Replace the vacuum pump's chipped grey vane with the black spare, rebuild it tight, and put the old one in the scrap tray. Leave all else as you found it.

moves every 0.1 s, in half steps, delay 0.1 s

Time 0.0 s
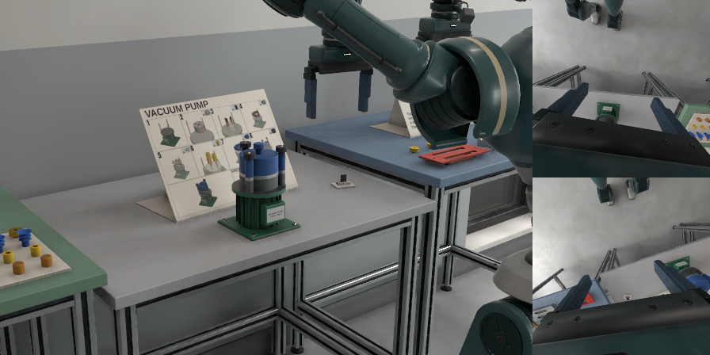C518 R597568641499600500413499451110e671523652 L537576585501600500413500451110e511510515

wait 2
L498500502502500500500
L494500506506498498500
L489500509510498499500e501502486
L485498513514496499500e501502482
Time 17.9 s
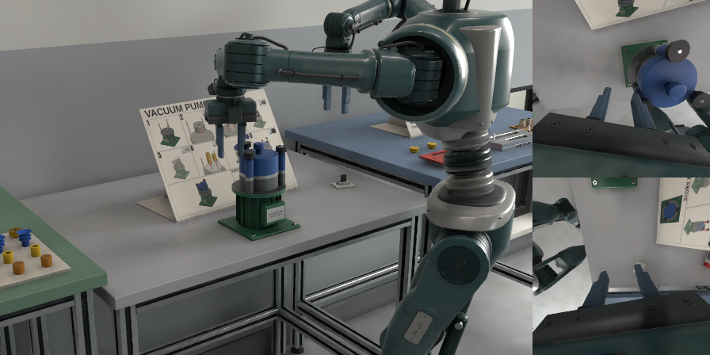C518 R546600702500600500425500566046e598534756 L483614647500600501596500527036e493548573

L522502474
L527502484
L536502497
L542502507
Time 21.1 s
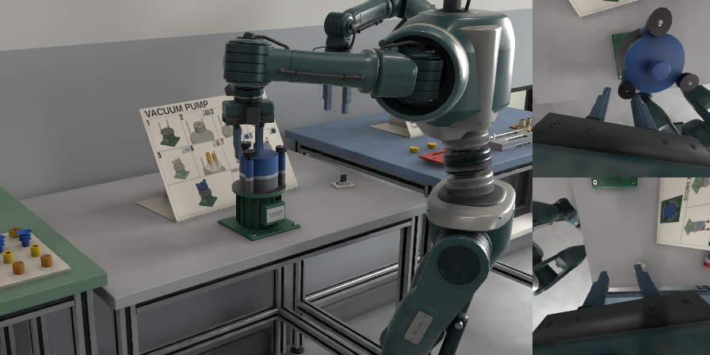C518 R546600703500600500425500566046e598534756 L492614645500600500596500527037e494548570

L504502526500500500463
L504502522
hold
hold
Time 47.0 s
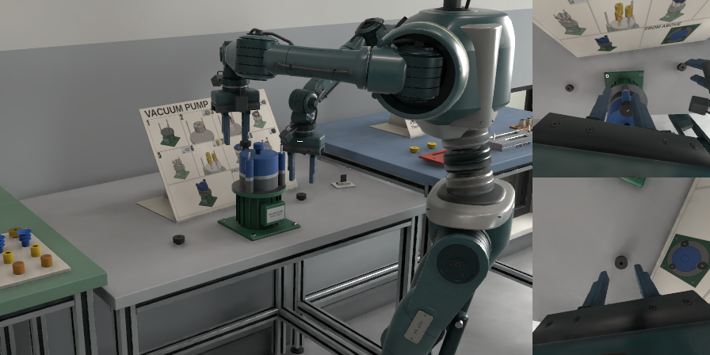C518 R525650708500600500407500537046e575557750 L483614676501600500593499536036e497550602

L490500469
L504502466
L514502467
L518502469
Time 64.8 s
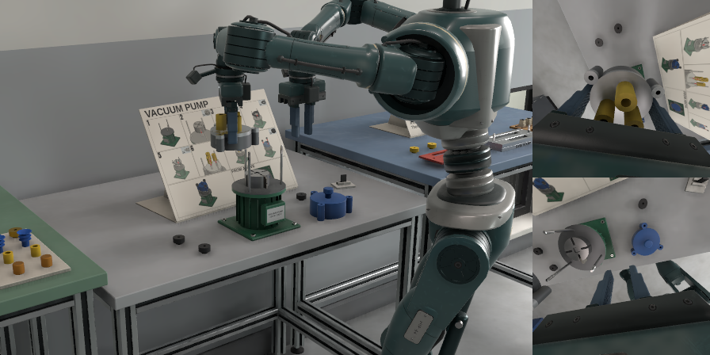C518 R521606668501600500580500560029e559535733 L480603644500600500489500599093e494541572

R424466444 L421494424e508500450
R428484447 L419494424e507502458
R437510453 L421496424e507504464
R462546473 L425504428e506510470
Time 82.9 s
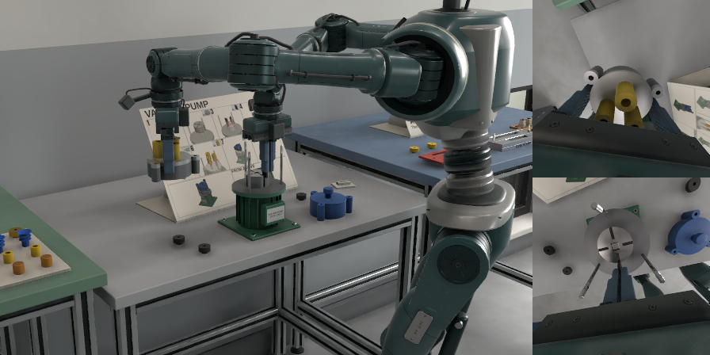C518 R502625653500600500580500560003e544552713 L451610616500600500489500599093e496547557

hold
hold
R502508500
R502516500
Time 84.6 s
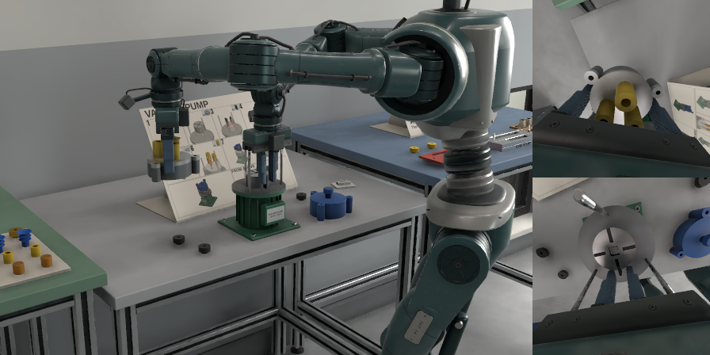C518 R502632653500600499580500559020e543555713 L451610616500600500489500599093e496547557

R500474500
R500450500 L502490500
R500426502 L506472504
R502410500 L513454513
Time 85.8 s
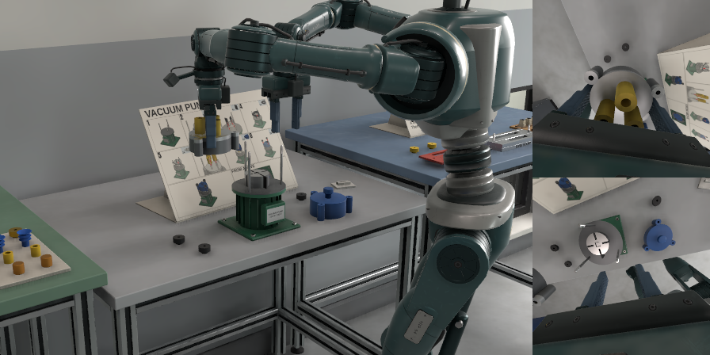C518 R515603663500600500580501560050e553538728 L473602638500600500488500599093e495542566

R582546558 L575492568e498486556
R578554556 L575492570e500488558
R567566547500498500500 L569492565e503486564
R555580538 L564496559
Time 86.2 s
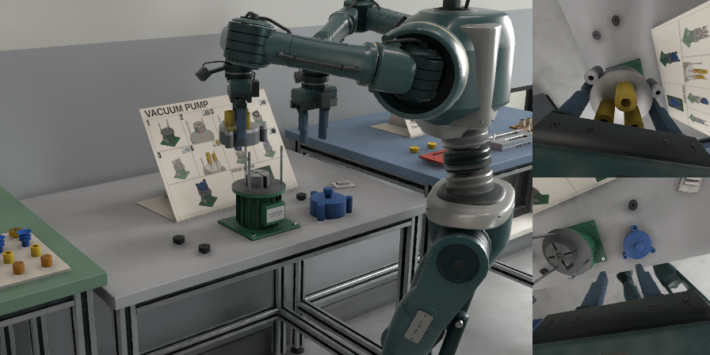C518 R532614676500600499580501559050e565542742 L489602652500600500488500599093e494540577

R538590527 L541508539
R525592516e504546504 L521520520
R512572507 L504516502
R504550502
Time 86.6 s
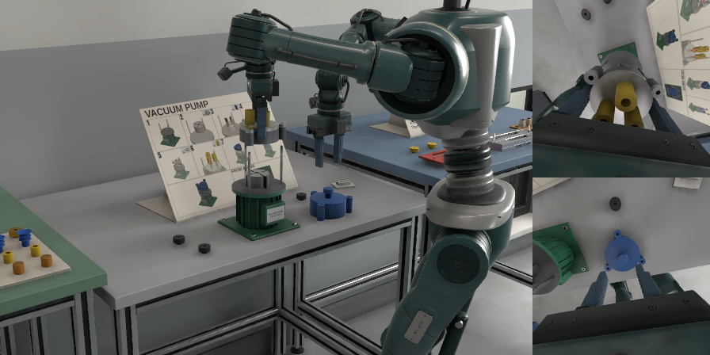C518 R541632682500600499580501560050e571552747 L499604661500600500488500599093e495540586

R500526500
hold
L500494500
hold
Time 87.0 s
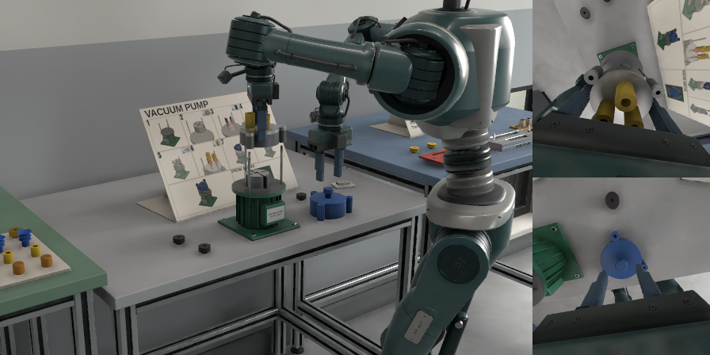C518 R541639683500600500580500560050e570556746 L499605661500600500489500599093e495541586

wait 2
L500502500
L500510500
L500512500
L500508500
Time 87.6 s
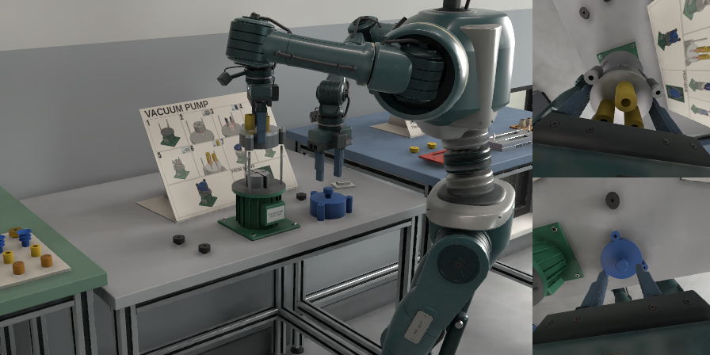C518 R541639683500600500580500560050e570556746 L498607661500600500489500599093e495541587

hold
hold
L502494500
L502494500
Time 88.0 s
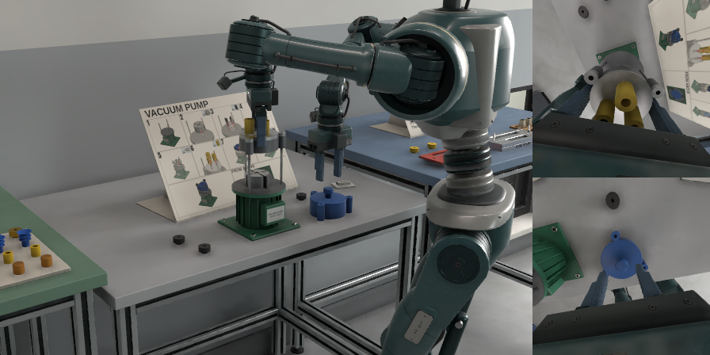C518 R541639683500600500580500560050e570556746 L498609661501600500489500599093e494542587

R502502500 L502496500
R502516500 L500508500
R502530500 L500520500
R500540500 L500532500
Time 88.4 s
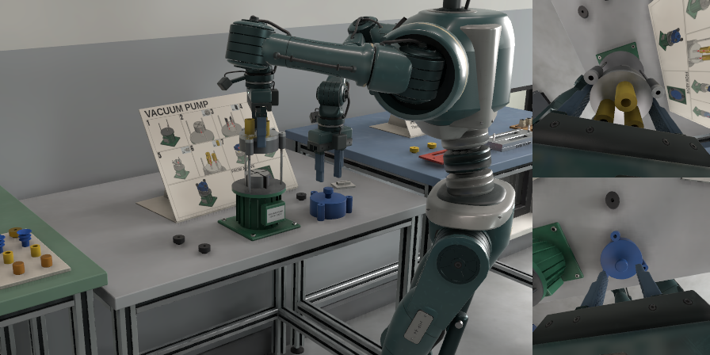C518 R541641683500600500580501560050e570557746 L498610661500600500489500599093e494543587

R500544500 L502538500
R500538500 L502538500
R500528500500500500460 L502538500
R500514500500498500460 L500538500
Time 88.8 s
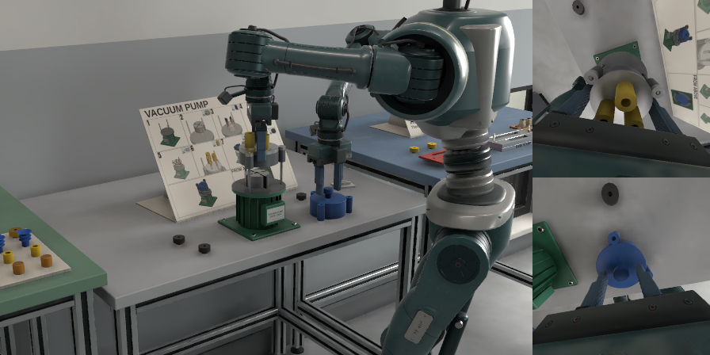C518 R541649683500600500580500560050e569562745 L498618661500600500489500599093e494547587

R502506500500500500460 L502540500
R502500500500500500460 L500536500
L500532500
L500522500
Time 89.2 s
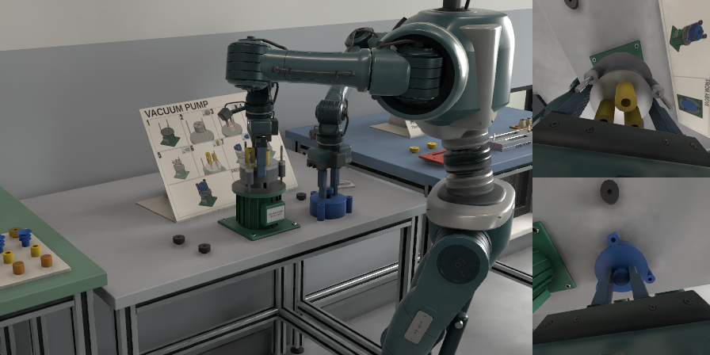C518 R541651683500600500580500560026e568563745 L498628661501600500489500599093e494552589

L502514500
L502504500
hold
hold
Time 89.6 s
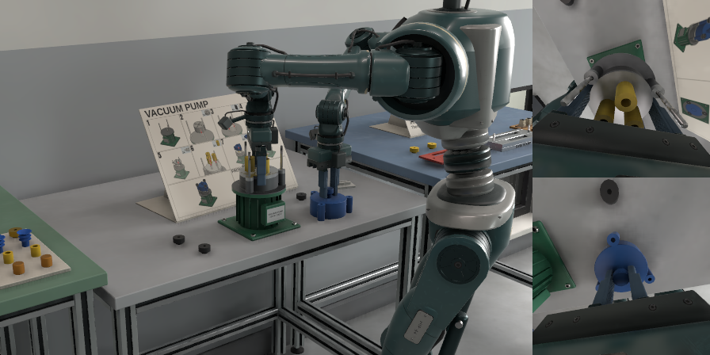C518 R541651683500600500580500561024e568563745 L498632661500600500488500599093e494555589

L500502500500500500517
hold
hold
hold
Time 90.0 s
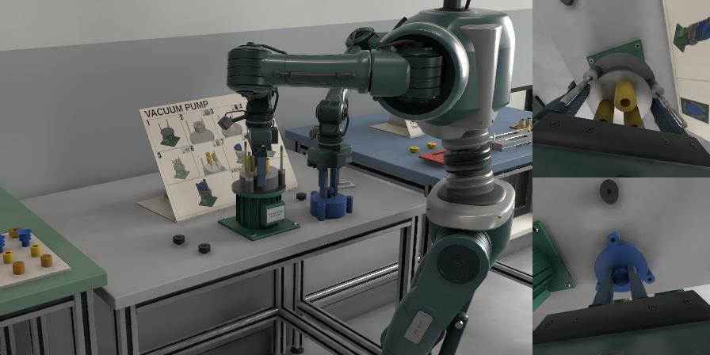C518 R541651683500600500580500561024e569563745 L498632661500600500488500599109e494555589

hold
hold
R500486500e498486500 L502488498
R500464500e502474504 L502466500
R500436500e507462509 L500438500
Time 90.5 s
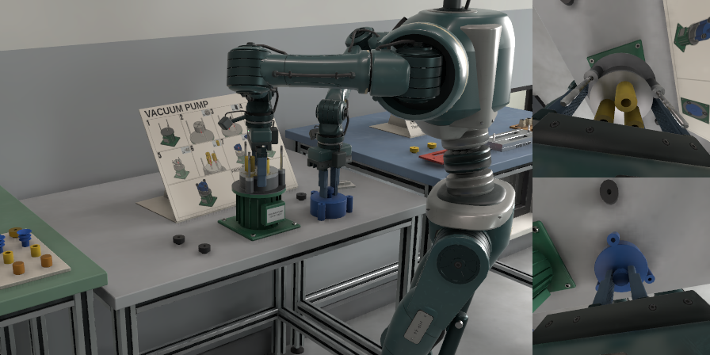C518 R541650683500600500580500561024e568562745 L499632661500600500488500599110e494554589

R500410500e511446513 L498416500
R498396500e515438511 L498404498e500474496
R500392500e517438509 L498400498500502500500e505446488
R498392500e516440503 L484422477500504500460
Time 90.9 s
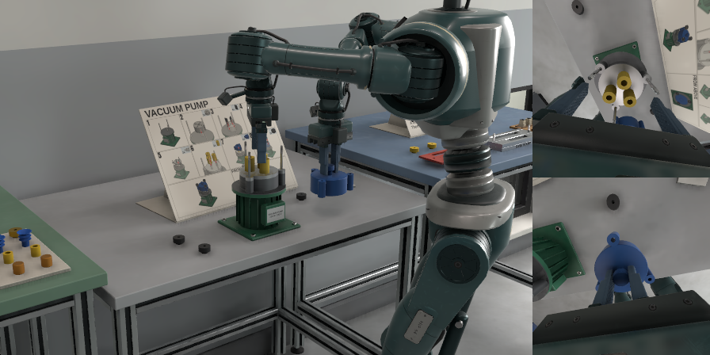C518 R541633683500600500580501561024e571552747 L498615661500600500489500599110e494547587

R492392497 L458458445500504500460
R479398490 L442492420500504498460
R461404481 L434504411500504500460
R444416474 L436510413498506500460
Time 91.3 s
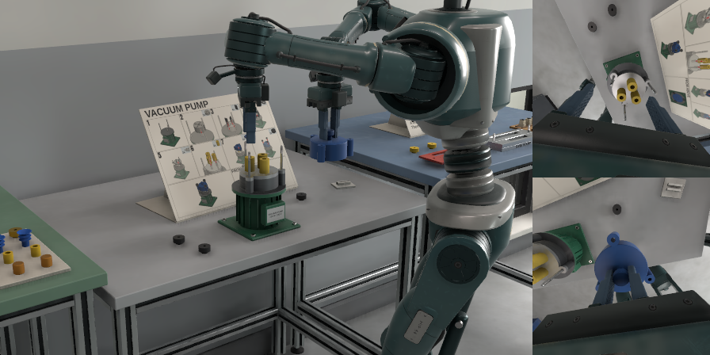C518 R539610682500600499580501561024e574540747 L491605651500600501491499600088e494541576

R428432467 L436516415498506500466
R417450460500502500500 L438528417498504500500
R407466453 L442544422500504500500
R405478453 L451564434500506500500
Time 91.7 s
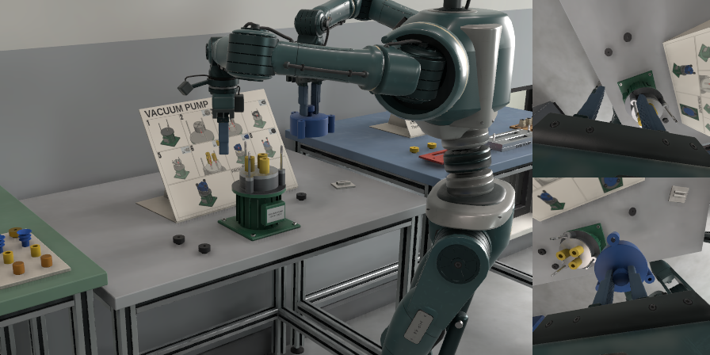C518 R525595675501600500580500560024e565533738 L478608633500600500495500600052e496544560

R405484453 L463582451500508502500e504528478
R409494455 L476594468498506502500e501530492
R415506460 L487600481500504500500
R436522471 L495602492500504500500
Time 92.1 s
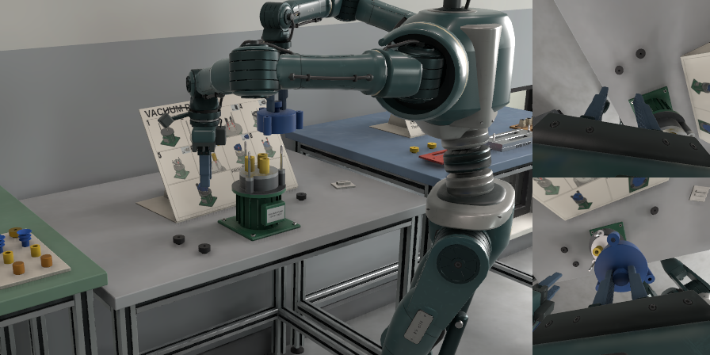C518 R505591664501600500580500560024e552533723 L469625622500600500500500600045e497551554

R469538486 L498600498500506502500
R494536500 L500582500
R502520504 L502560500500502500500
L500532500500502500500
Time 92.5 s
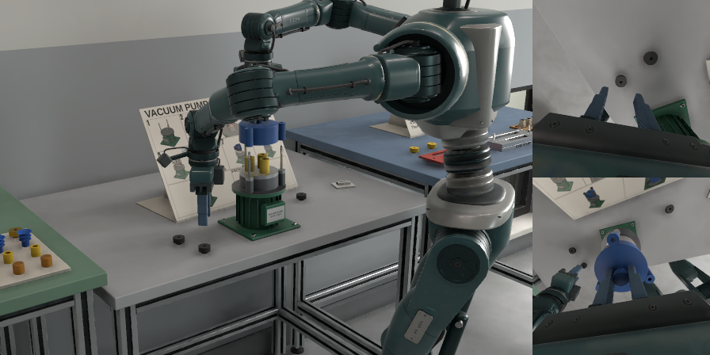C518 R497597660500600500580500560024e547537716 L469645621500600500503500600045e496561557

L500514500
hold
hold
hold
hold
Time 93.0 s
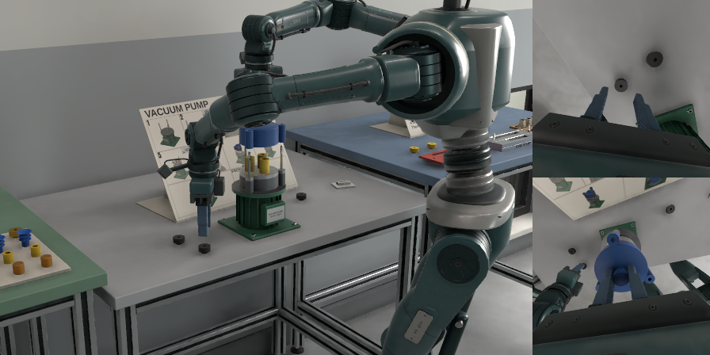C518 R497598661500600500580500560024e547537716 L468650621500600500504500600045e496563558

hold
R498500500
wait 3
R500508500
R500514500
R500516500
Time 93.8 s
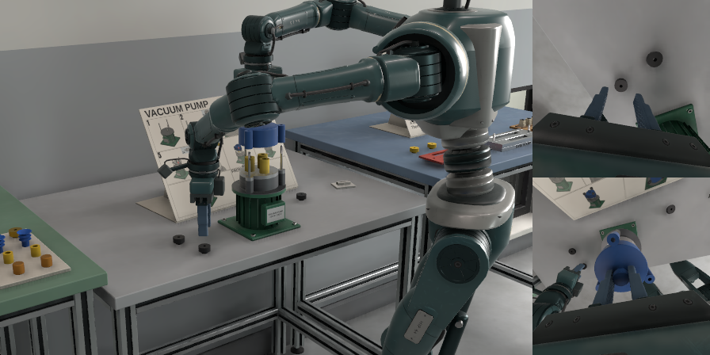C518 R496599660500600500580500560024e547538716 L468650621500600500504500600045e496563558

R500512500
R502508500
R500504500
hold
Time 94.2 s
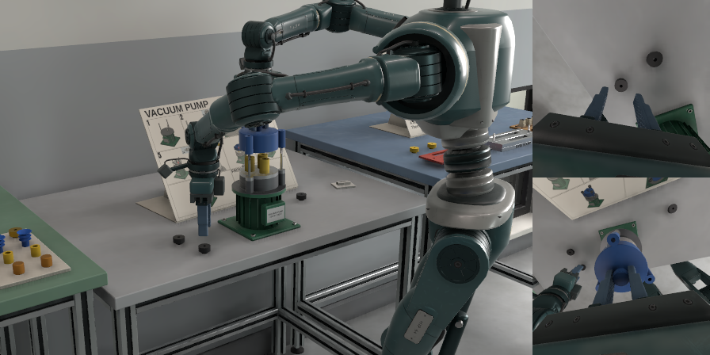C518 R497601660500600500580500560024e547539716 L468650621500600500504500600045e496563558

hold
R500512500 L498516498
R500526500 L498532498
R500538500 L498544498
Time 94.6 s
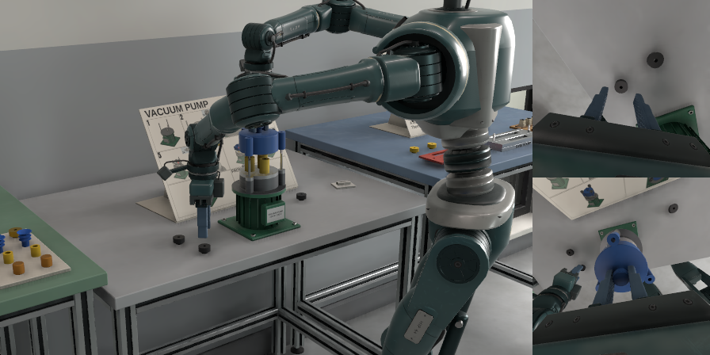C518 R497603661500600500580500560024e547539716 L468652621500600500504500600045e496563559

R500540500 L498544500
R500540500 L500538500
R500536500 L500526502500498502460
R500528500 L500514500500498502460
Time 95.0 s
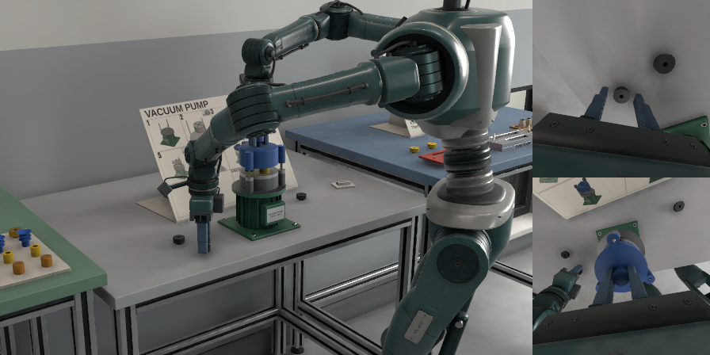C518 R497612660500600500580500560024e546544716 L468660621500600500504500600045e496568561

R500520500 L500506500500500500460
L500502500500500500466
hold
hold
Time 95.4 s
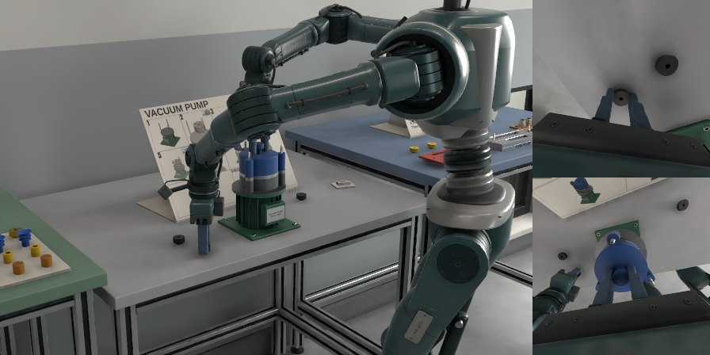C518 R497615660500600500580500560024e545546716 L468662621500600500503500600026e496569562

hold
L500500500
hold
hold
R500502502500500500525
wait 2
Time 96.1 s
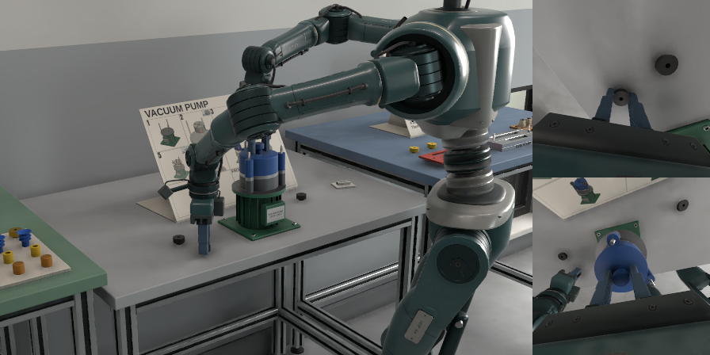C518 R497616661500600500580500560035e545546716 L468662621500600500503500600026e496569562

hold
hold
hold
R500486500
R500462500
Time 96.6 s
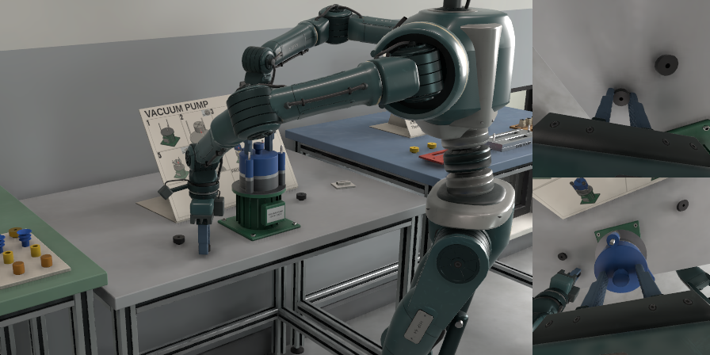C518 R497616661500600500580500560049e545546716 L468662621500600500503500600026e496569562

R500440500500492500500 L500488500500498500500
R500430500500478500500 L500464500500494500500
R504432506502466500496 L500434500500486500500
R509448515500462498500 L500410500500478500500e497448480
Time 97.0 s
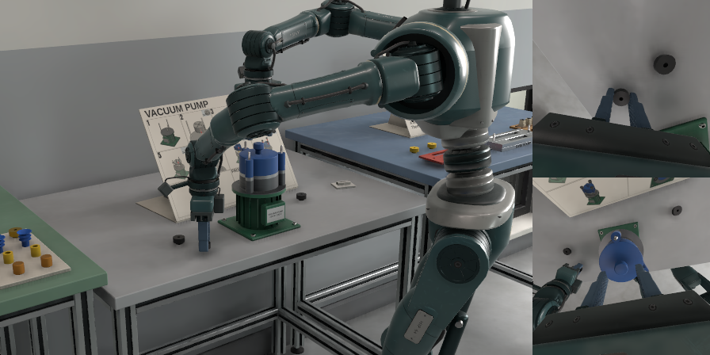C518 R497605661500600500575501566049e546541717 L468658621500600500501500600026e496568561

R518474529500462498500e520486530 L502396502500472498500
R529500546500464500500e529492546 L502392504500468498500
R536520559500464500500 L505392512500466500500
R538528561500462500500 L510398525500466500500
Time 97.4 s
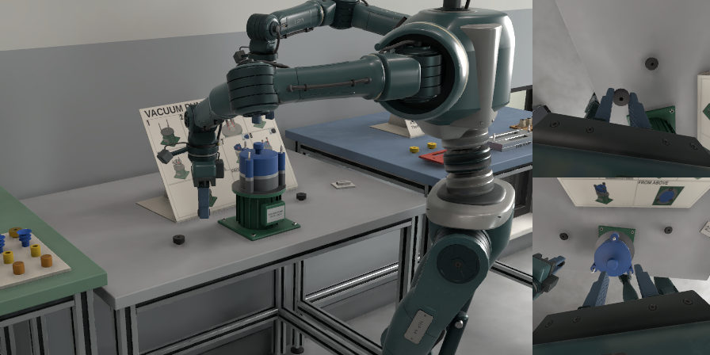C518 R500598667500600500554500584045e550537723 L468637621500600500482500598026e496556556

R538530561500462498500 L517408543500466498500
R538528563500464498500 L526420560500464498500
R538528563500464500500 L533434577500464500500
R538530561500462500500 L538450589500468500500
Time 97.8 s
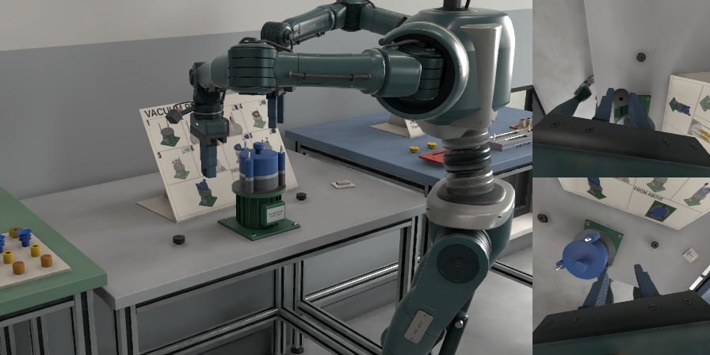C518 R508604680500600500529500596045e559541735 L472617629500600500457500590026e496548559

R536532559500462498500 L539462593500470500500
R534534555500464498500 L539468595500470500500
R532538550500464500500 L541468597502468500500
R529542546500464500500 L543468597502470500500
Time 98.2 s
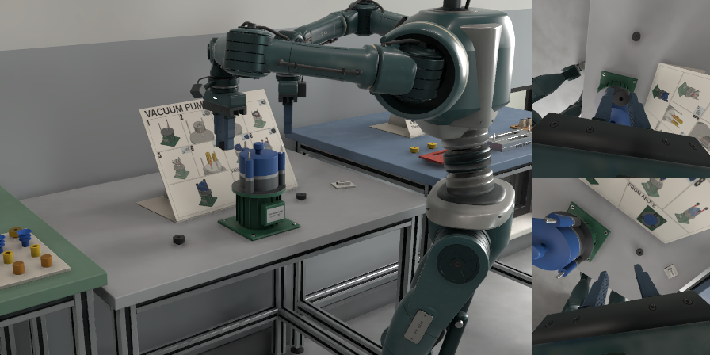C518 R516611693500600500501500600045e569545745 L480608649500600500437500578026e494544575

R525546542500462500500 L539476593502470500500e512482587
R521550536500462500500 L536492585500468500500
R520552532500464500500 L526512560500472500500
R518556527500464498500 L514532529502480500500
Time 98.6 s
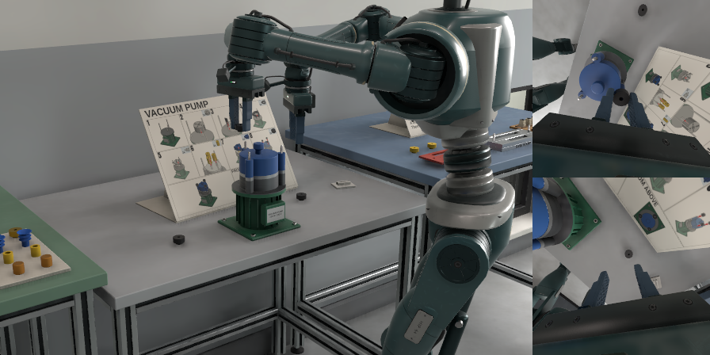C518 R521621702500600500474500596045e576550751 L488603668500600500421500561026e496541594

R513560521500462500500 L502534506502490500500
R509564515500462500500e508522505 L498518498
R507568513500464500500e500522500
R505572508500464500500
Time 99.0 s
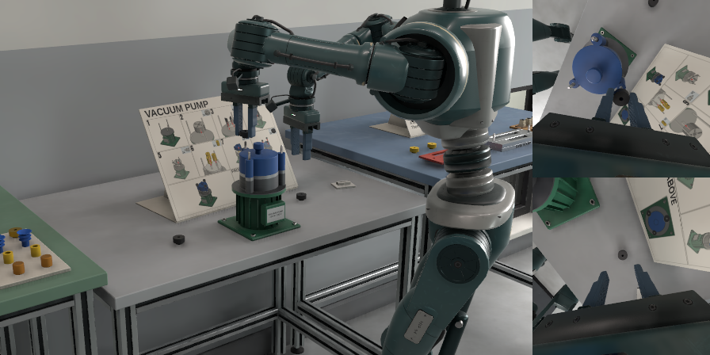C518 R524634707500600500448500585045e579555752 L490609672500600500415500553026e496543598

R502566502500466500500
R500552500500474500500 L500500500
R500534500500484500500
R500514500
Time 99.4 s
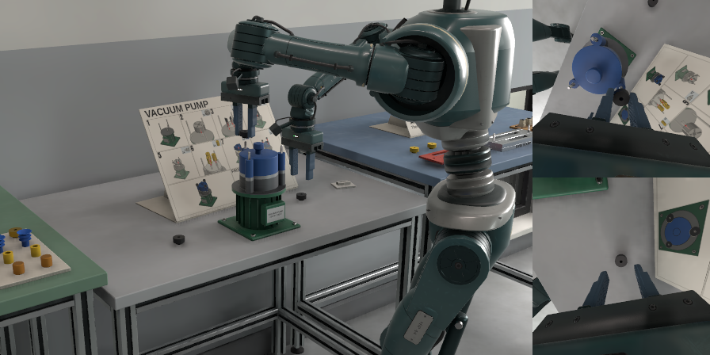C518 R525648708500600500429500571045e578561751 L490608672500600500415500553026e496544597

hold
hold
L500510500500488500500
L500518500500480500500
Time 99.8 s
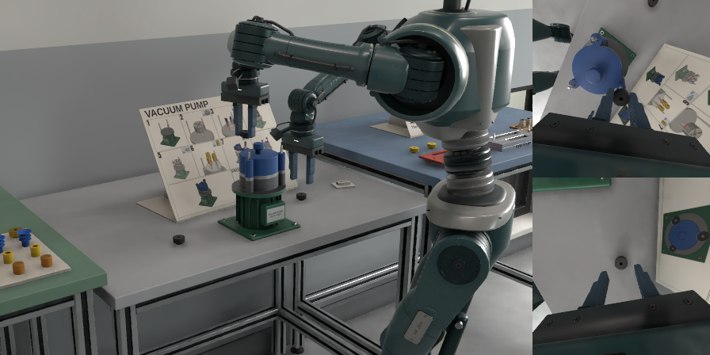C518 R525649708500600500427500568045e577562751 L490609672500600500415500553026e496544597

L500522500500484500500
L500522500
L500520500
L500516500500508500500
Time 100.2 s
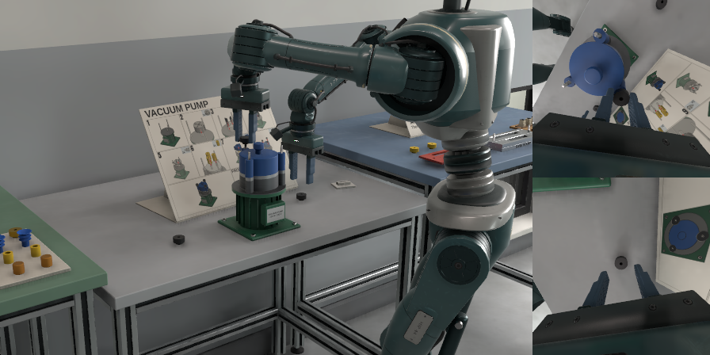C518 R525649708500600500427500569045e577562751 L490613672500600500410500544026e496546598

L500510500500546500500
L500506500500588502500
L500506500500608500500
L500506500500612500500
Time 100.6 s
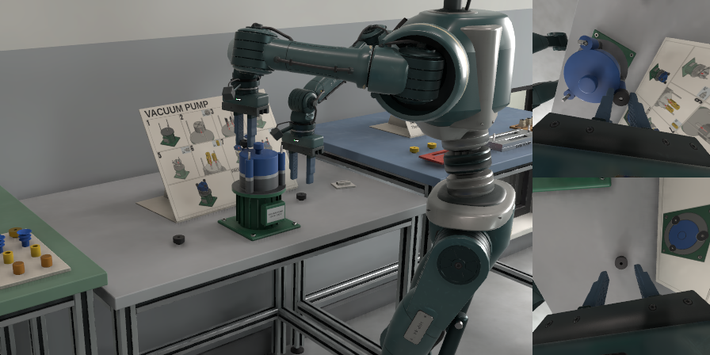C518 R525649708500600500427500569045e577562751 L490615672500600500429500571026e496547598

L500506500500614500500
L500506500498606500500
L500506500500568500500
hold
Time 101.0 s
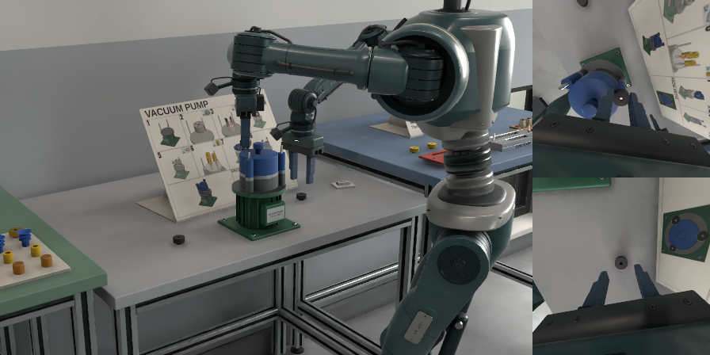C518 R525649708500600500427500569045e577562751 L490615672500600500502500600026e496549598

hold
hold
L500506500500502500510
hold
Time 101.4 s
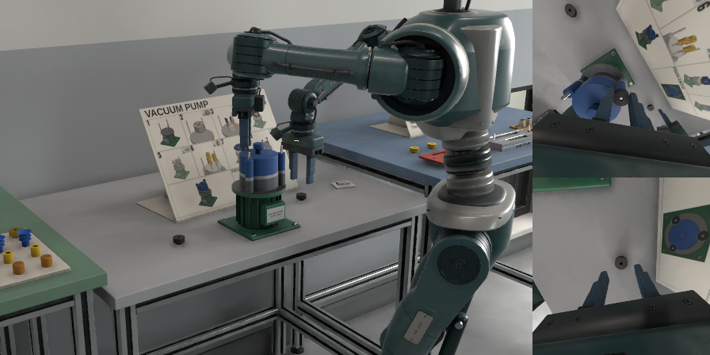C518 R525649708500600500427500569045e577562751 L490615672500600500513500599026e496549597

hold
hold
R500500500500478500500 L494498504
R500502502500440500500 L481494511
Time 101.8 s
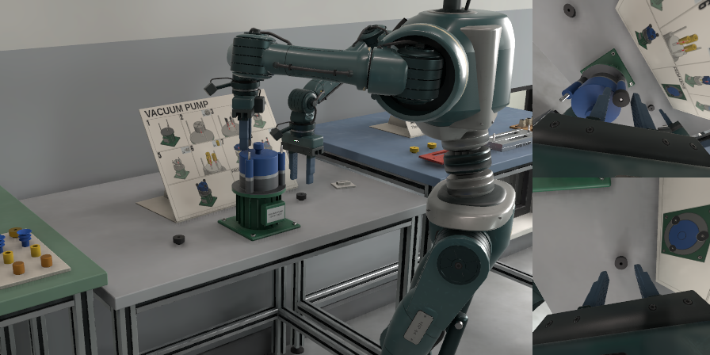C518 R525649708500600500426500567045e577562751 L490615672500600500513500599036e496549597

R500502502500414500500 L477494516
R500500500500404500500e498488500 L479496518
R500500500498404500500 L488500525
R500500500500402500500 L499500536500500500500
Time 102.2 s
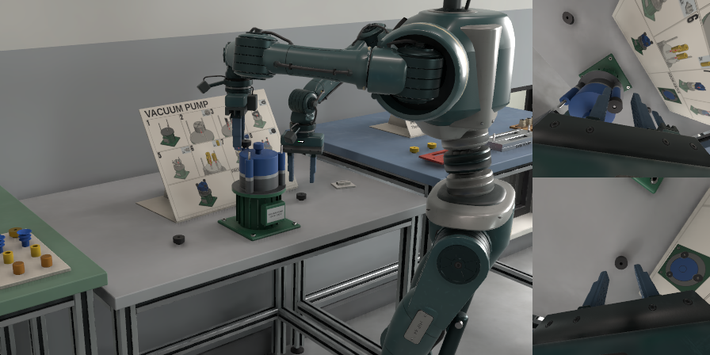C518 R525649708500600500401500511045e577561751 L485614675500600500513500599036e497550601

R502502502500404498500 L511500539
R500500500500404498500e490488495 L522500530
R500506500500418500500 L527500516
R500516498500444500500 L536500505
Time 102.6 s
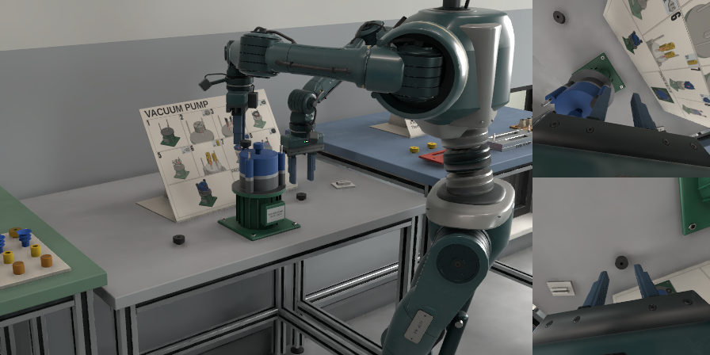C518 R525650708500600500417500444045e576559750 L486614682499600500513500599035e499550607

R500526498500464500500 L540500495
R500528498500468500500 L537500489
R500528498500470500500 L529500488
R500528498500470500500 L521500482
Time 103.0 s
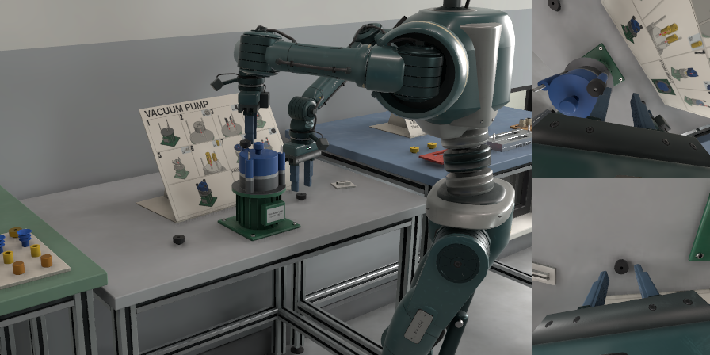C518 R525655708500600500437500423045e575561749 L494615682500600501514499599035e499549607

R500528498500470500500 L514500471
R500526500500472500500 L503500462
R500518500500480500460 L493500461
R500508500500492500460 L484500471
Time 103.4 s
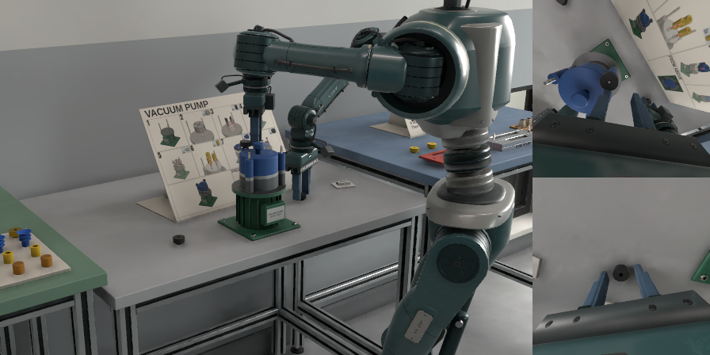C518 R525661708500600500454500411045e573564748 L497615676500600500514499599035e497549602

R500502500500498500460 L473500484
R500500500500500500467 L466500496
L464500503
L466502506
